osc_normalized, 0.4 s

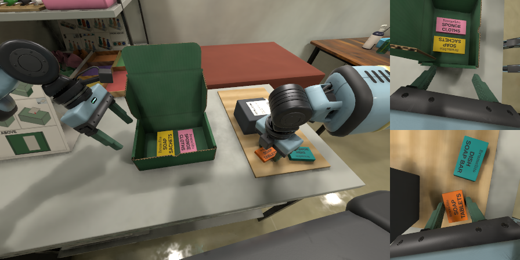R 419 -313 23, 5 -24 -97, -97 -25 1, 51. L 517 123 117, -9 -41 -91, -98 20 0, 86. Base. Head -13 48. Camera 218 -17 417, 65 -15 -75, -22 -98 0

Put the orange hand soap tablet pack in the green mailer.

[0.000, 0.000, 0.037, 0.000, 0.000, 0.000, 0.36, 0.000, 0.000, 0.000, 0.000, 0.000, 0.000, -0.56, 0.000, 0.000, 0.000, 0.000, 0.000]
